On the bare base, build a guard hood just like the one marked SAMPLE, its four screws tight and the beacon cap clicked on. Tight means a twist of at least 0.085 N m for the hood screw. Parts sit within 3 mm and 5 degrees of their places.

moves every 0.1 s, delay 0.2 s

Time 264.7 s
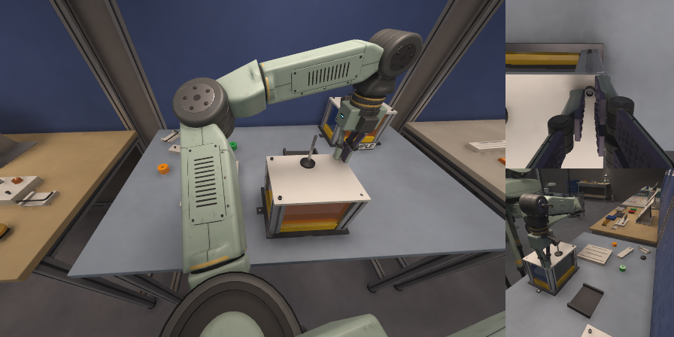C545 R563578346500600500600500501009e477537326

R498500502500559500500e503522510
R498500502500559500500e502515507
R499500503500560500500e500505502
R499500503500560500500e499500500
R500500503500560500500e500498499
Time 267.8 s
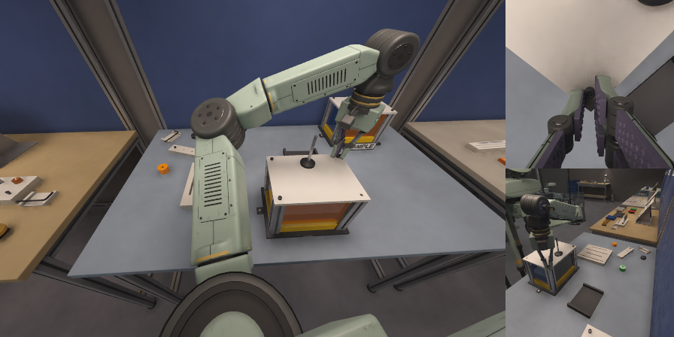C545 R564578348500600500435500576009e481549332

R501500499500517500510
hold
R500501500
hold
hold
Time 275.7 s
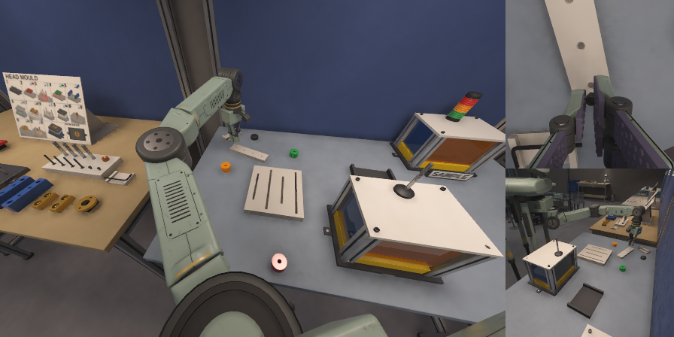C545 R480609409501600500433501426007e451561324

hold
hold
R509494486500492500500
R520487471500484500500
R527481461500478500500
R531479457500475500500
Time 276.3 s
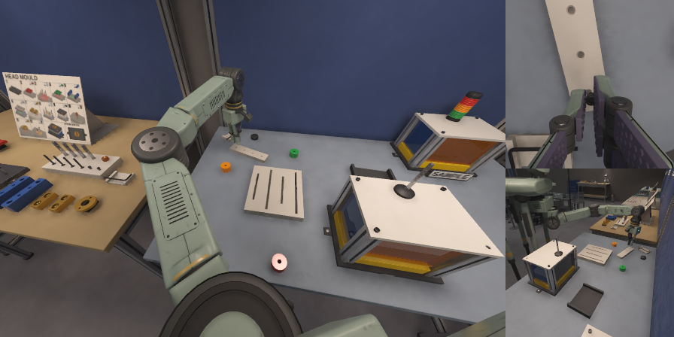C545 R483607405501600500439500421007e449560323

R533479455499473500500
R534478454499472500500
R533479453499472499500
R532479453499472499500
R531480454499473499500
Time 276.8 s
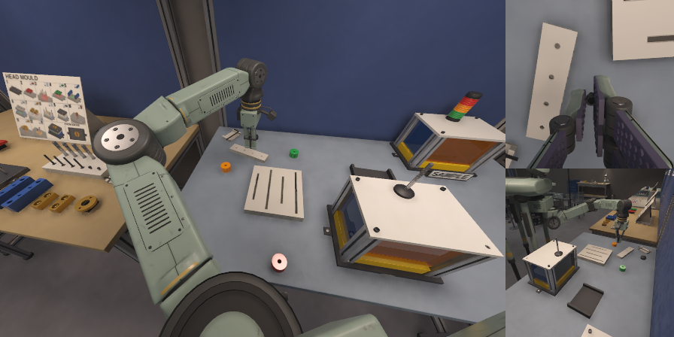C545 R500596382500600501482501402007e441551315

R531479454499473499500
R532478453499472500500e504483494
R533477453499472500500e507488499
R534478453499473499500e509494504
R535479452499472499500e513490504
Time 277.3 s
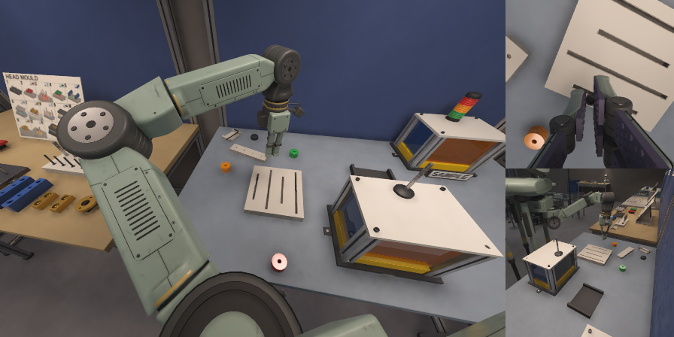C545 R516585357499600501531502405007e441540309

R537481453499471500500e518491508
R539484457499472500500e524495514
R542487460499472499500e530494516
R546489461499471499500e536493518
R549493463499471500500e544499524
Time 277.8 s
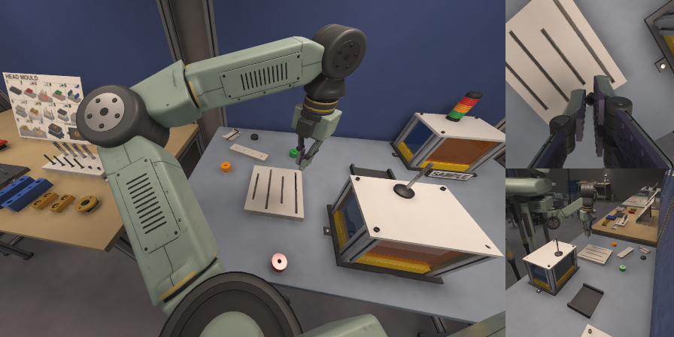C545 R535575334500600501574501433007e449536312

R550499466499471500500e549504525
R551501466499471499500e553504521
R550500466500472499500e554502516
R552499465500471499500e557498510
R553499465500471499500e559498506
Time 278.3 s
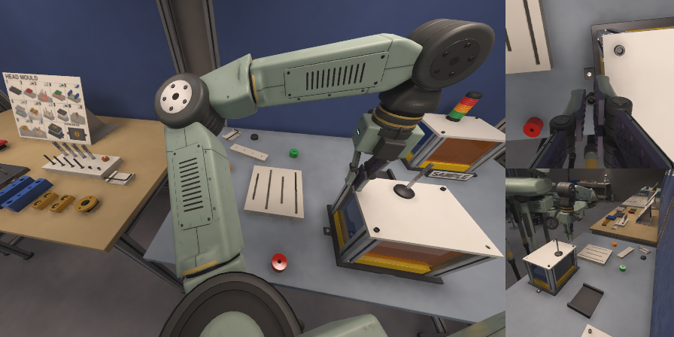C545 R561573315499600500598501479007e472535323

R553499466500471500500e561501502
R552498467500471499500e561502498
R550499467500471499500e557499492
R550499466500471499500e554494485
R548499468500473499500e552499484
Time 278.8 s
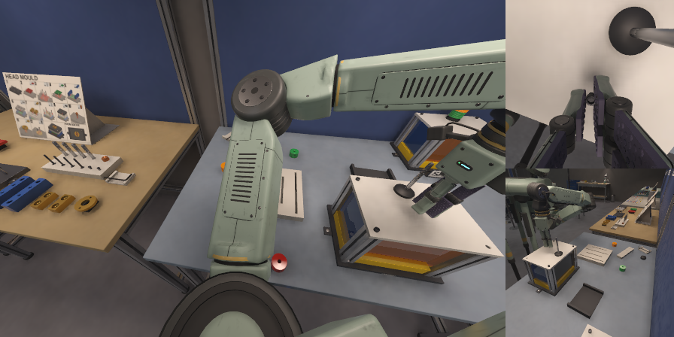C545 R589572296499600500595501532007e504534326

R546499471500475499500e548500482
R534505479500481499500e533500486
R519510489500489499500
R507508496500495499500
hold
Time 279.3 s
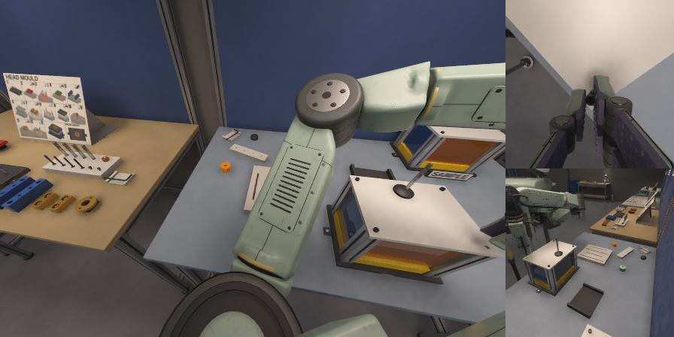C545 R611574282499600500573501568007e530533317

hold
R500500501
R500501501
R499503502
R497505502500500499500
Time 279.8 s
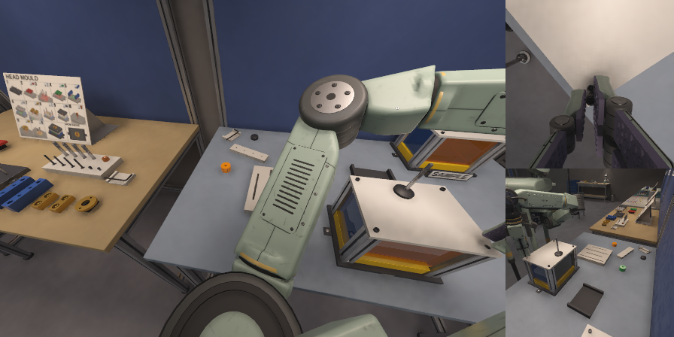C545 R612575281499600500572500570007e532534317

R498507502
R499507501
R500505500
hold
hold
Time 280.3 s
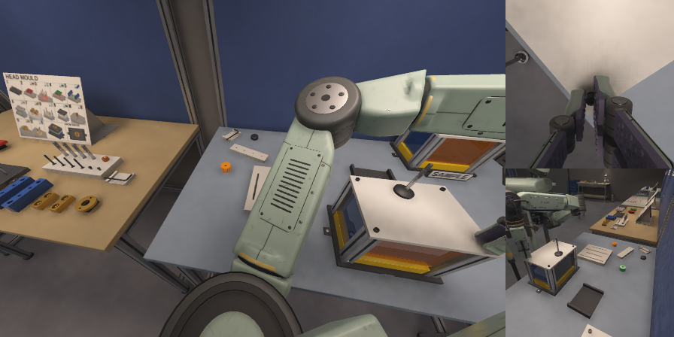C545 R611578282500600500572500570007e530535318

R499501500500525501500
R499501500500550501500
R499501500500561500500e509522507
R499501500500560500500
R500501500500562500500
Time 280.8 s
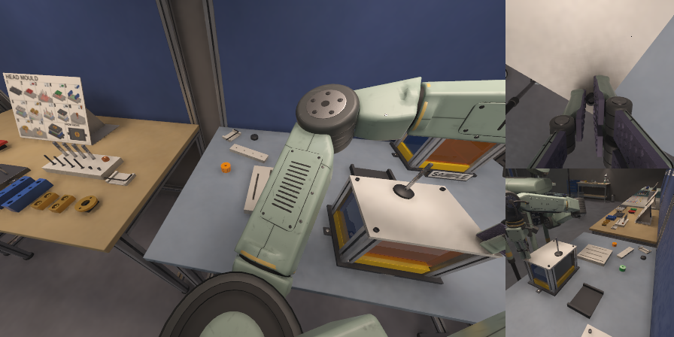C545 R611578282500600500595500531007e532538319

R500501500500561500500
R500501500500562500500e503507502
R500502499500562500500
R500502499500561500500e500501500
R500502499500562501500
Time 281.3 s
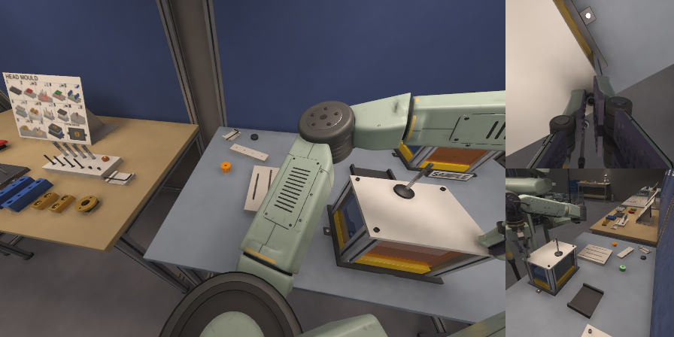C545 R612578282501600500569500428007e535546321

R499502499500562500500e500497499
R499502499500560500500
R499502499500562500500e500500500
R499502499500561501500e499499500
R499502499500561501500
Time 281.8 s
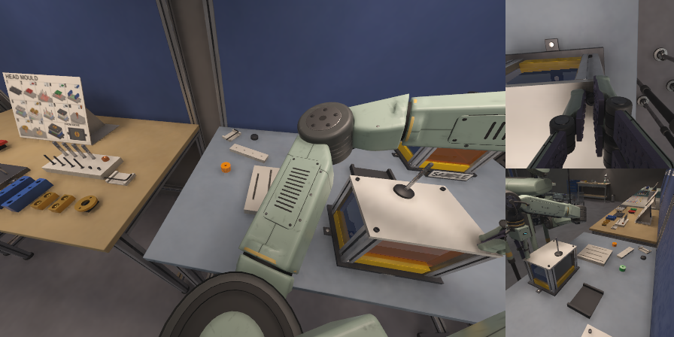C545 R612578282501600500465501406007e535546322

R499502499500562501500e501500500
R499502499500562501500e500500500
R499502498500561500500e499497499
R499502499500561500500
R498502499500561501500e500499500
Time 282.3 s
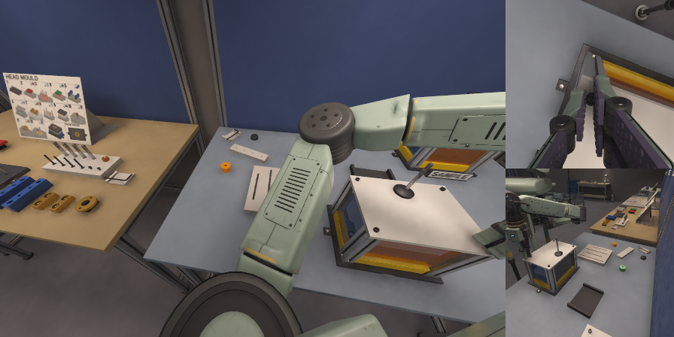C545 R612578282501600500400501491007e535546322

R498501499501561501500
R498501499501561500500e500500500
R498501499500561501500e501500499
R498501499500562501500
R498501499500562501500e501502500
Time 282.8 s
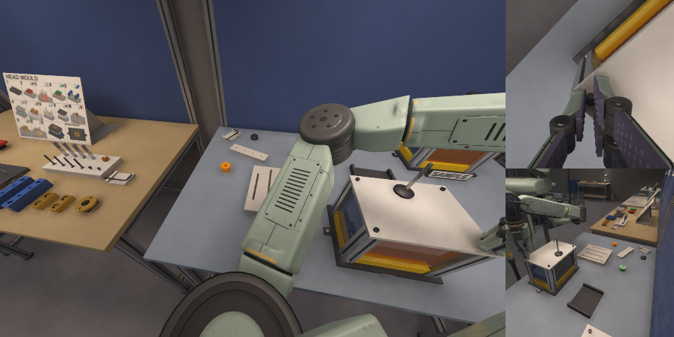C545 R612578282501600500448501586007e536547322

R498501500500557501512e500499500
R498501500500536501500
R499501500500513500500
hold
hold
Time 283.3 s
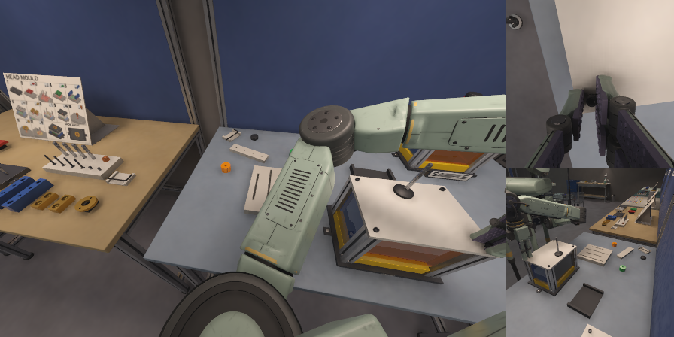C545 R611578282500600500533500594014e536548322

hold
hold
hold
R500500499500475500500
R500500499500450500500
R500500500500441500500
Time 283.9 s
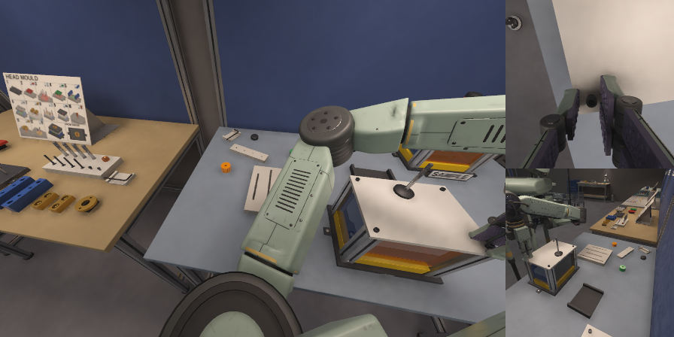C545 R611578282500600500530500595019e536548322

R501500501499440500500
R501500501499438500500
R500500500500439500500e494487496
R500500500500440500500e496492497
R500500500499440500500e498498500
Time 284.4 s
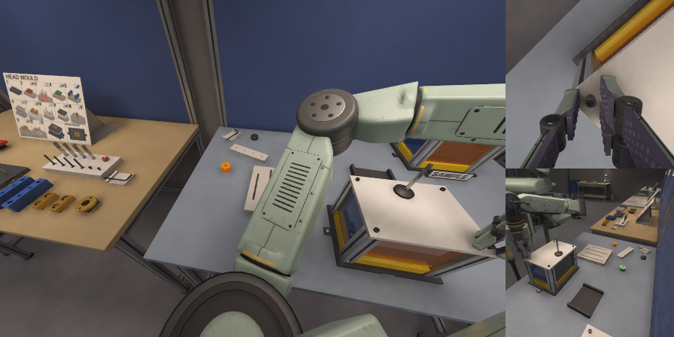C545 R612578282500600500428500570019e533540320

R500500501500438500500e498499500
R500500501500439500500e500502501
R500500501500440500500e499499500
R500500501500439500500e500501501
R500500500500439500500e499499500
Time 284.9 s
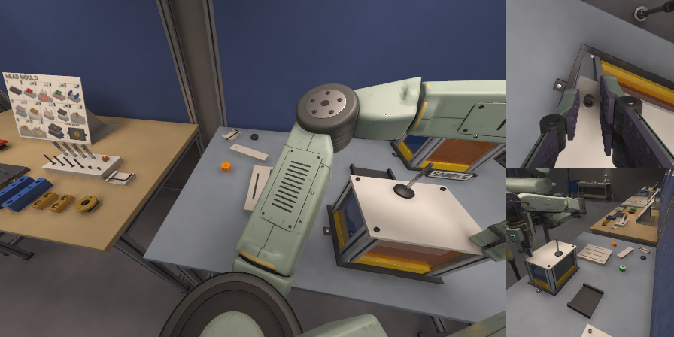C545 R612578282500600500406500467019e532538319

R500500500500439500500e501501500
R500500500500438500500e501503501
R500500500500440500500e500501500
R499500500500439500500e500498499
R498500500500439500500e498498500
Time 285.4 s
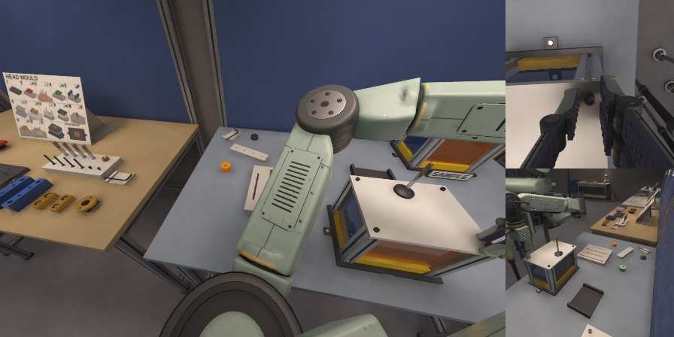C545 R612578282500600500490500401019e532538319

R499500500500439500500e500502501
R499500500500440500500e500499500
R500500499500439500500e500500500
R500500499500440500500e499498499
R500500500500439500500e501502500
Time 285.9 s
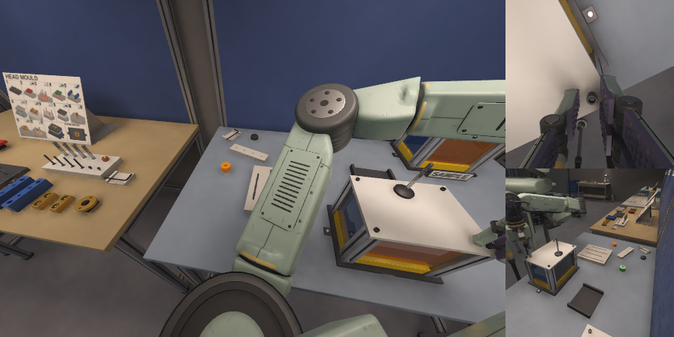C545 R611578282500600500585500447019e531538319

R500500500500440500500e499497499
R500500499500440500500
R500500499500443500500e496487495
R501500500500464500500
hold
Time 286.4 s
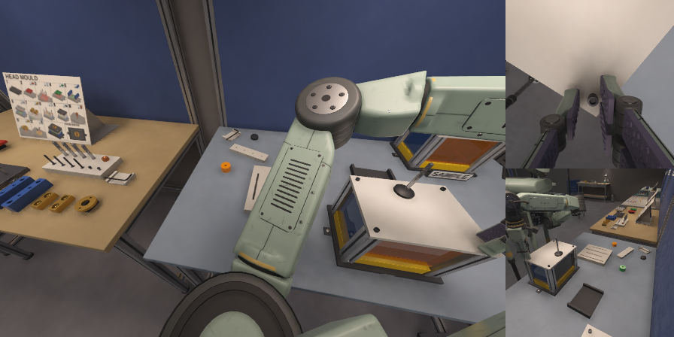C545 R611578282500600500590500544019e531535318

R500500500
hold
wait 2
R500500500500500500488
R501500500
hold
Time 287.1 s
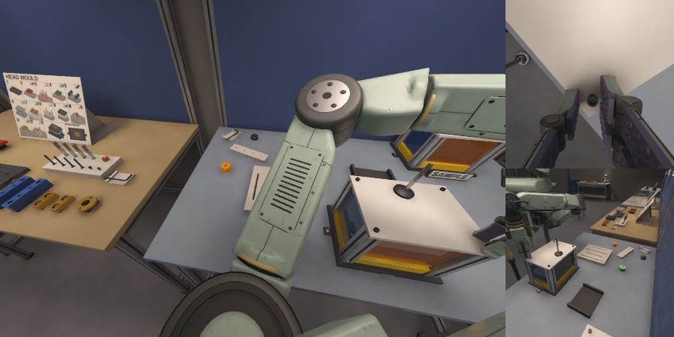C545 R611578282500600500572500570019e530533317

hold
hold
hold
R500500499500513500500
R499500500500537500500e505516506
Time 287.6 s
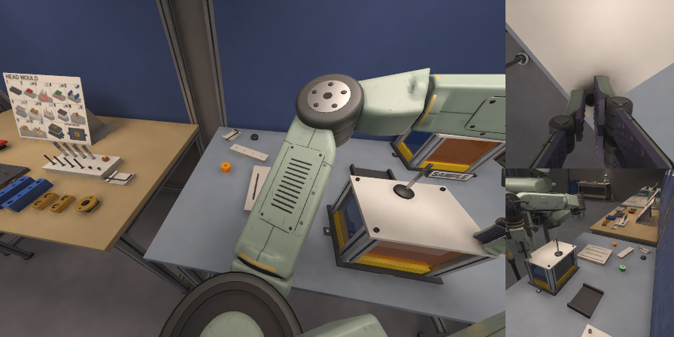C545 R612578282500600500572500570007e530533317

R499500500500554500500
R499500500500561500500
R500500500500561500500
R500500500500562501500e510520505
R500499500500561501500
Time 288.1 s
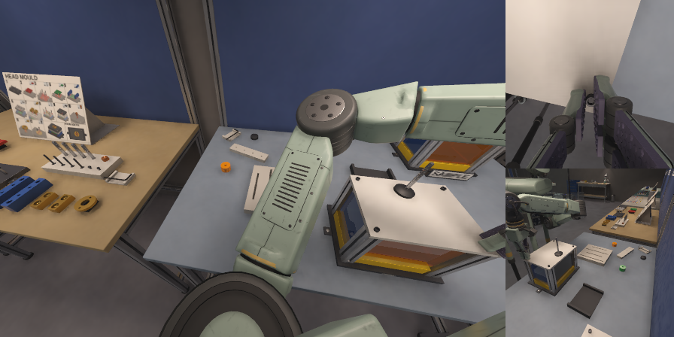C545 R611578282500600501600500498007e533540320

R500499500500562500500e503505501
R500499500500561500500
R500499499500561500500e499498500
R500499499500561501500
R500499499500562500500e501499499
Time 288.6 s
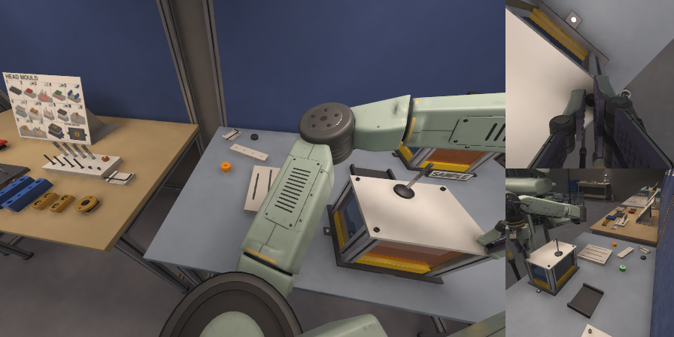C545 R612578282501600501542501409007e536546321

R500499499500561500500e500500500
R500499499500562500500e500500500
R500499499500561501500e501499499
R500499499500560501500e500499499
R500499499500560500500e500498499
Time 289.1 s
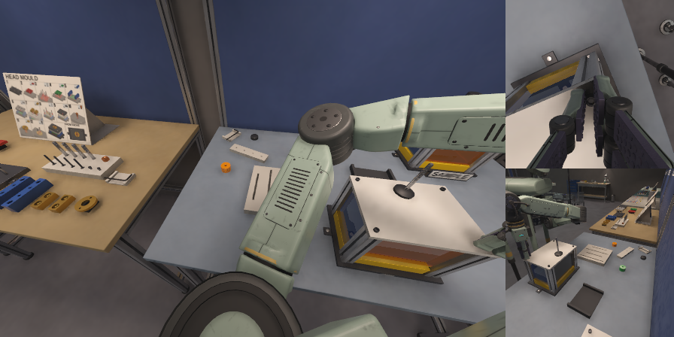C545 R612578282501600500435501424007e535547322

R500499499500561500500
R499499499500561500500e500499500
R499499499500561501500
R499499499500560501500e500497499
R499499499500561500500e501499499
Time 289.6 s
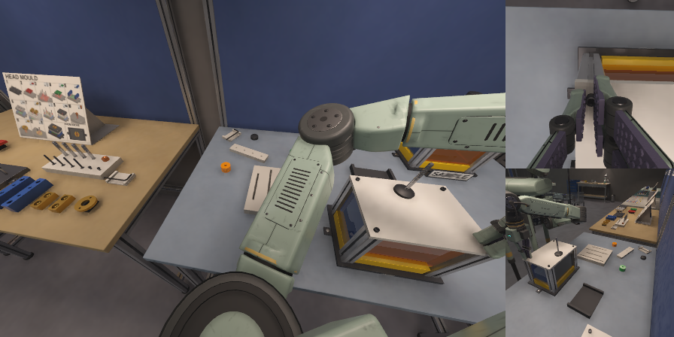C545 R612578282501600500403501524007e536547321

R499499499500561500500e498496499
R499499499500562500500e501499499
R499499499500561500500
R499499499500562500500
R499499499500547500512e503505500
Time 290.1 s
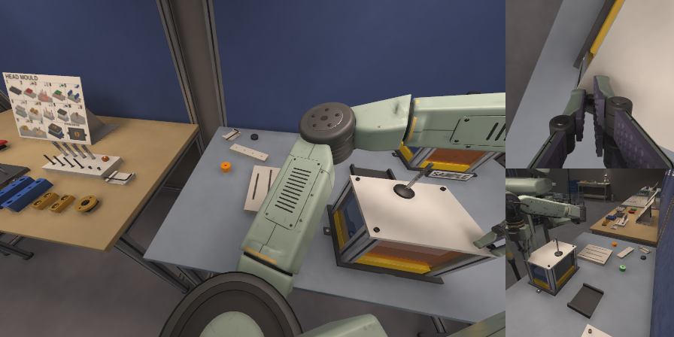C545 R612578282500600500480500598007e536546321

R499499499500523500500
hold
hold
R501500501500500500500
hold
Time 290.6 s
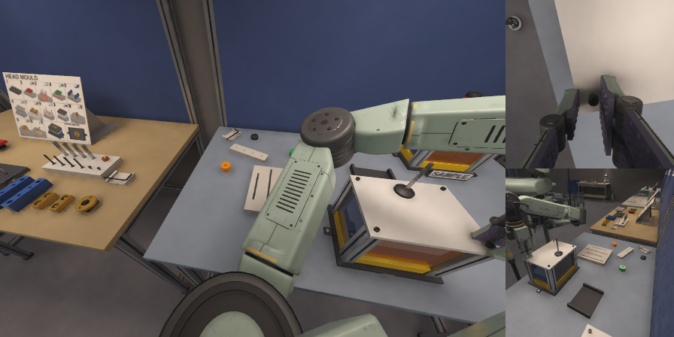C545 R611578281500600500534500594019e537549322

R500500500
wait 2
R500500500500475500500
R500500500500450500500
R500500500500440500500
R501500500500439500500
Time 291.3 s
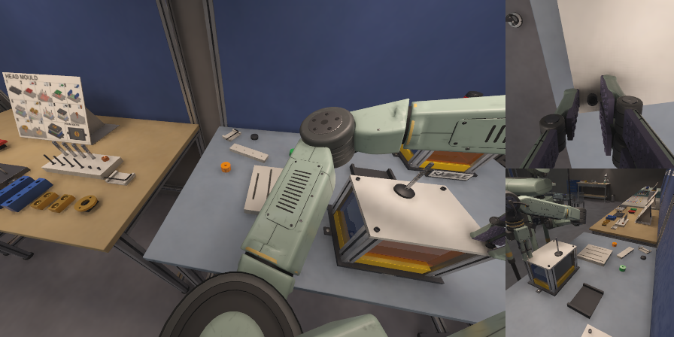C545 R612578281500600500521500598019e537548321

R501500500499439500500
R501500500499439500500
R500500500500440500500e495489497
R500500500500439500500e497493498
R500500501500438500500e499500501
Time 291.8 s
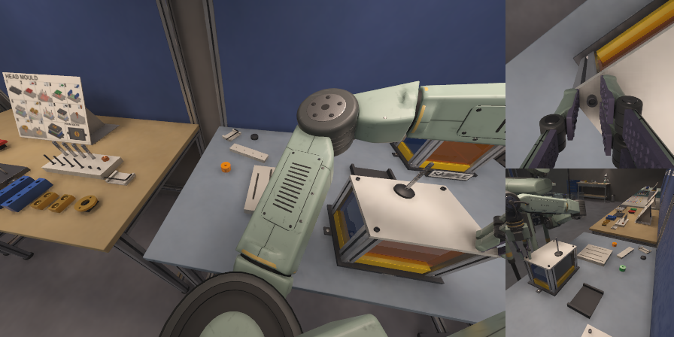C545 R612578282500600500421500562019e533539319

R500500501500439500500e500501501
R500500500500439500500e500502501
R500500500500439500500e499499500
R500500501500440500500e499500500
R499500501500439500500e500502501
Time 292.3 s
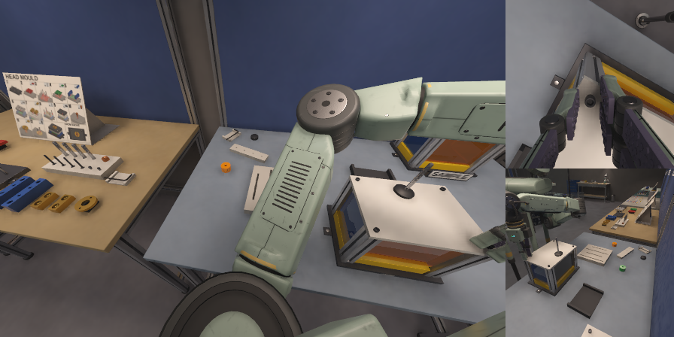C545 R612578282500600500411500455019e532538319

R499500500500439500500e499501501
R500501500500440500500e499499500
R500501500500440500500e498497499
R499500500500439500500e500502501
R499500501500440500500e499499500
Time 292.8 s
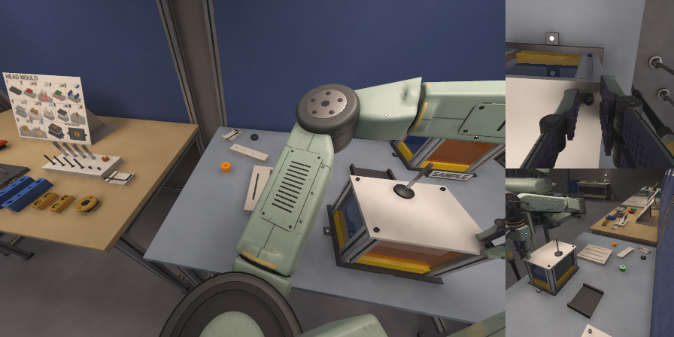C545 R612578282500600500489500401019e532538319

R500500500500438500500e500501500
R500500499500439500500e500499499
R500500499500440500500e502502500
R500500500500439500500e500498499
R500500500500440500500e500500500
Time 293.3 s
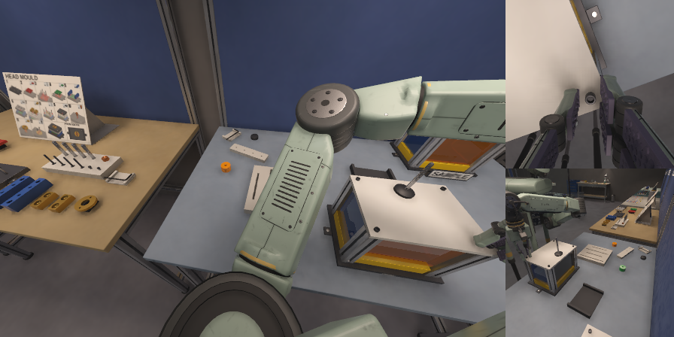C545 R612578282500600500590500457019e532537319

R500500500500439500500
R500500499500443500500e496487495
R500500500500464500500
R500500500500487500500
hold
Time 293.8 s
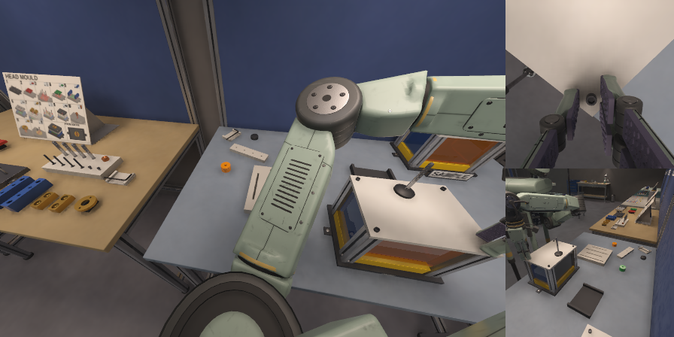C545 R612578282500600500585500553019e531534318

hold
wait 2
R500500500500500500488
hold
R500500501
hold
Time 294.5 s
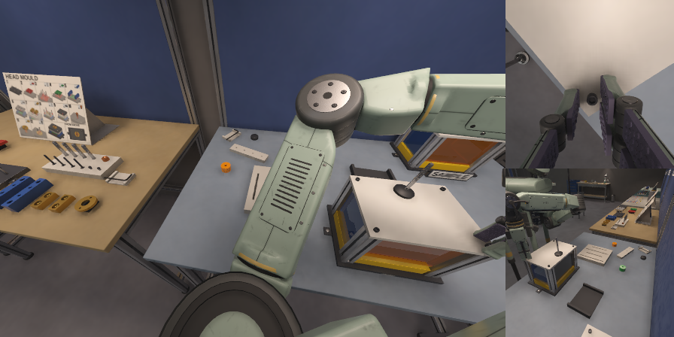C545 R611578282500600500572500570017e530533317

hold
hold
R500500499500514500500
R500500499500537500500
R500500500500555500500
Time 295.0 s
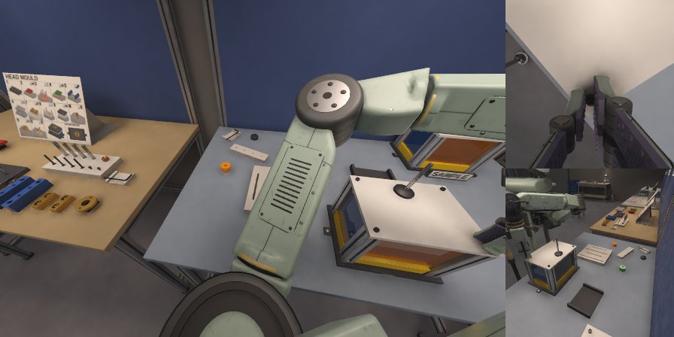C545 R612578282500600500573500569007e530533317

R499500500500560500500e509523508
R499500500500561500500
R500500500500562501500
R500500500500562501500
R500499500500561500500e501506502
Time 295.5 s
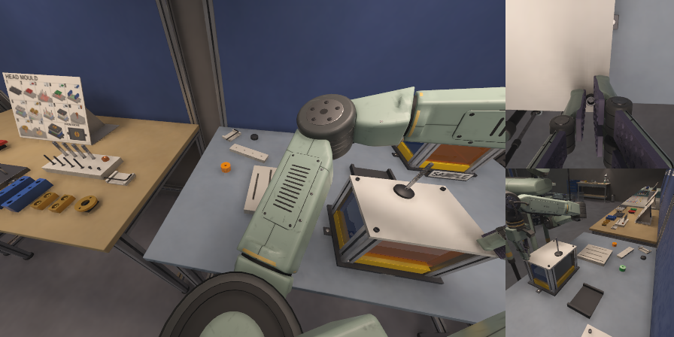C545 R611578282500600501597500475007e534542320

R500499499499561500500
R500499499500560500500e500500500
R501499499500561500500e499499500
R501499499500560500500e500500500
R501499499500560500500e500500500
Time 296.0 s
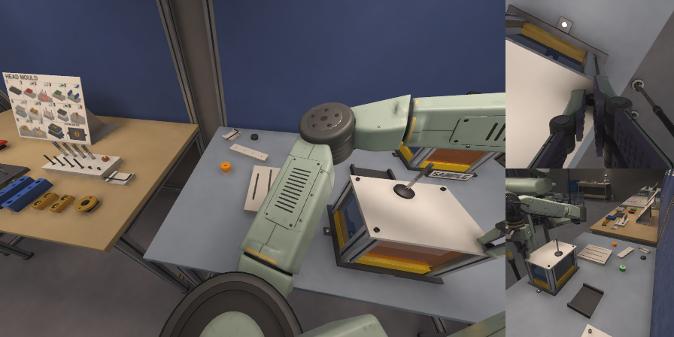C545 R612578282500600501530500404007e536546321

R500499499500562500500e500499500
R500499499500561500500e500498499
R500499499500562501500
R500499499500561501500e500499499
R500499499500561500500
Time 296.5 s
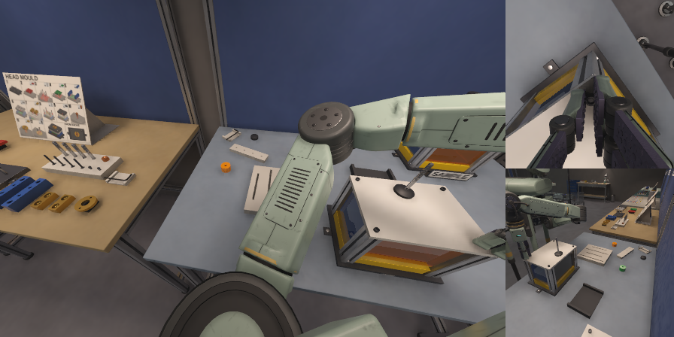C545 R612578282501600500420501439007e535546321

R500499499500560500500e499498500
R500499499500561500500e500499500
R499499499500561500500e499496499
R499499499500561501500e501500499
R499499499500561501500e501499499
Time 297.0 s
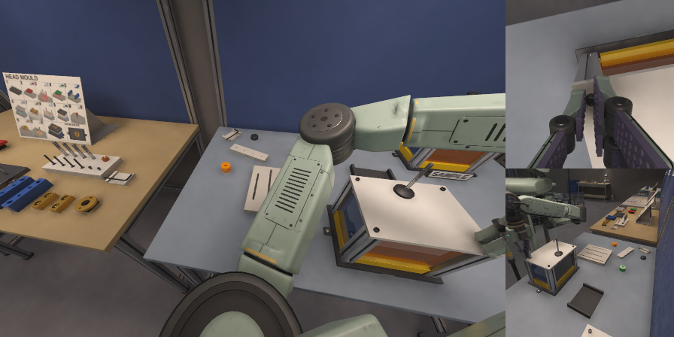C545 R612578282501600500411501545007e536546321

R499499500500561500500e500500500
R499499500500561500500
R499499500500562500500
R499499500500548500512
R500499500500524500500
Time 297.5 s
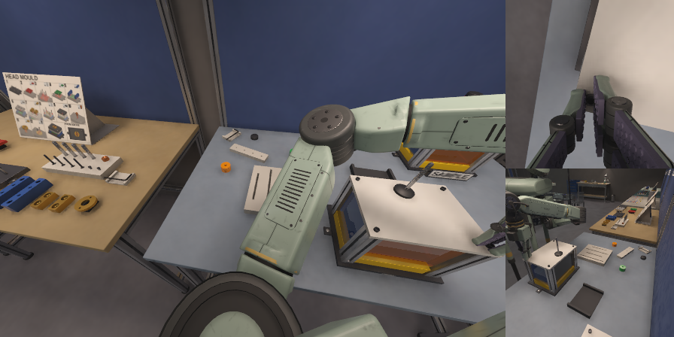C545 R612578282500600500502500600007e536547321

hold
R500500500
R500500500500500500500
R500500500
hold
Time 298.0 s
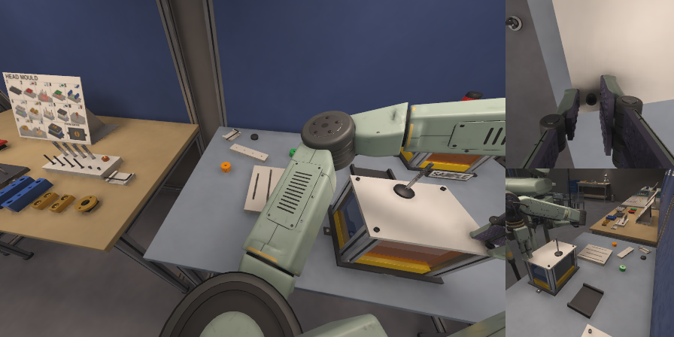C545 R612578282500600500534500594019e538550322

hold
R500500500500475500500
R501500500500450500500
R500500500500439500500
R500500501500438500500
R500500501500440500500
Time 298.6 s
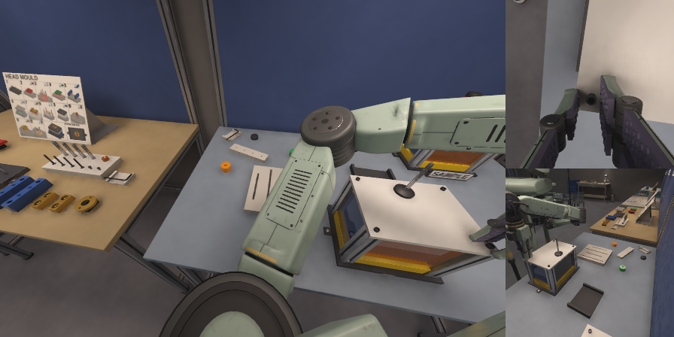C545 R612578282500600500488500599019e537548321

R500499500500439500500
R500499500499439500500
R500500500499440499500e495490498
R500500501500439500500e497495499
R500500501500439500500e500501501
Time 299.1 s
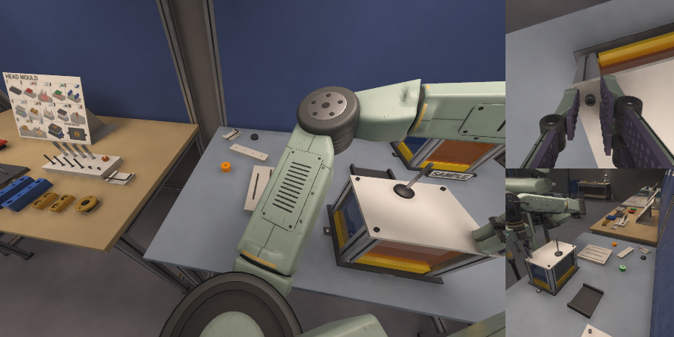C545 R612578282500600500405500533019e533539319

R500500501500440500500e499499500
R500501500500439500500e499500500
R500500500500438500500e500501500
R500500500500440500500e500501500
R500500500500440500500e499499500
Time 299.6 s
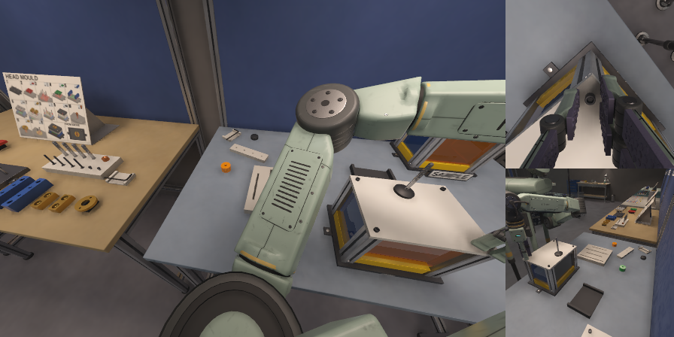C545 R612578282500600500430500429019e532537319

R499500500500438500500e499499500
R499500500500439500500e501502501
R500500500500439500500e500499500
R500500499500439500500e501500500
R500500499500439500500e500498499
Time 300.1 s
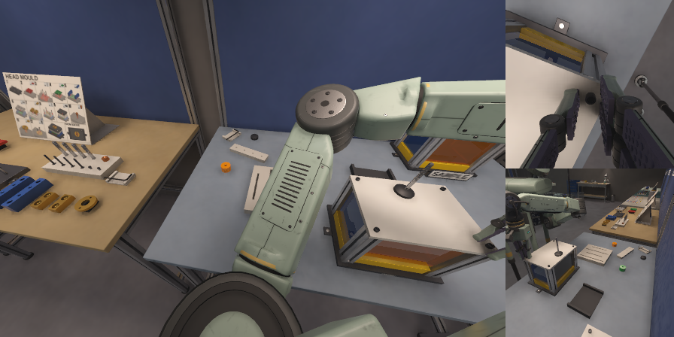C545 R612578282500600500533500406019e532538319

R500500500500439500500e501502500
R500500500500439500500e499498499
R500500500500440500500e500501500
R500500500500438500500e499496498
R500500499500439500500e496490496
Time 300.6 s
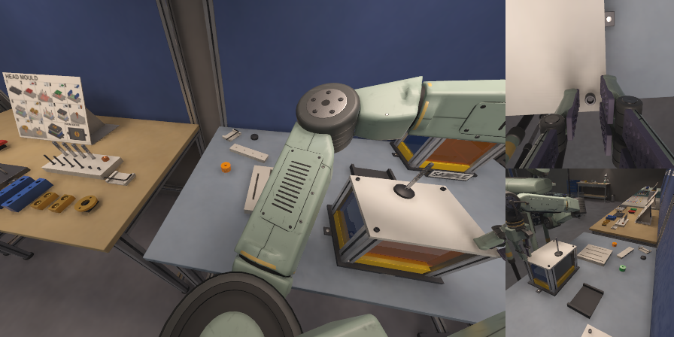C545 R612578282500600500599500488019e532537319

R500500499500444500500e499495498
R500500499500463500500
R500500500500486500500
hold
hold
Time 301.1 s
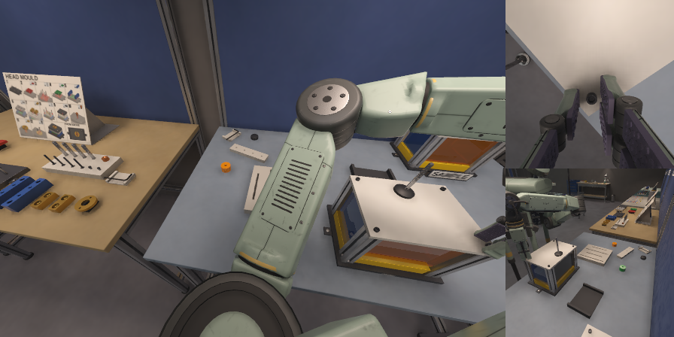C545 R612578282500600500572500570019e531535318

R500500500500500500488
hold
hold
hold
hold
hold
